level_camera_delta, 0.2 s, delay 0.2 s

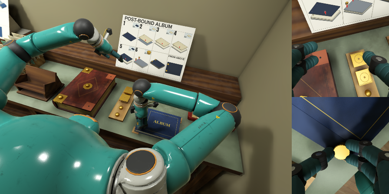R 15 634 430, 0 100 1, 37 0 -93, 14, tips 0 -17 145, 12 15 147, -12 15 146. L -127 434 684, 34 79 51, 83 0 -56, 66, tips 0 42 145, 12 -41 147, -12 -41 146. Base. Camera 676, 5 72 69, 100 -7 0

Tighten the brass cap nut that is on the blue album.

R500499500500508500486t500521490i500482493m500486494 L500500500500500500501t500500500i500500500m500500500 B500500500
